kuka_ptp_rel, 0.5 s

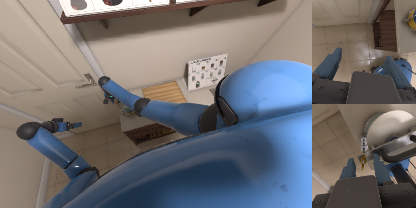R joints -23 45 46 0 -90 50, 632 21 202, 0 0 -100, -46 -89 0, 40. L joints 22 14 107 20 -103 -43, 549 323 278, 38 -20 -90, -48 -88 0, 94. Torso joints 806. Base. Camera 88 -32 935, 43 -25 -87, -49 -87 0

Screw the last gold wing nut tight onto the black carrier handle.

R: PTP_REL {A1 0.10, A2 0.03, A3 -0.15, A4 0.15, A5 0.08, A6 -58.05}
